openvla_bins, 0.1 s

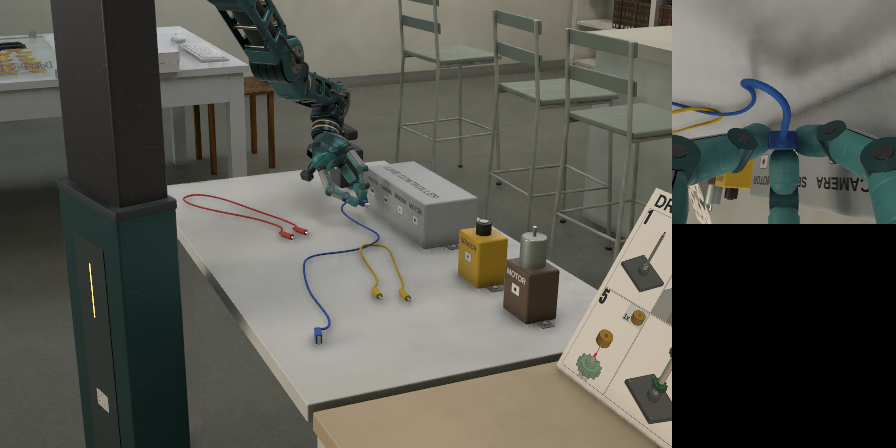R 52 -58 2032, 53 82 -23, 82 -44 36, 7, tips 0 -17 152, 13 7 151, -3 2 147. Base. Camera 1538, 0 -94 -34

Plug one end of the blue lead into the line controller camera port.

128 128 128 128 128 128 0 128 129 127 128 128 128 128 128 128 128 128 128
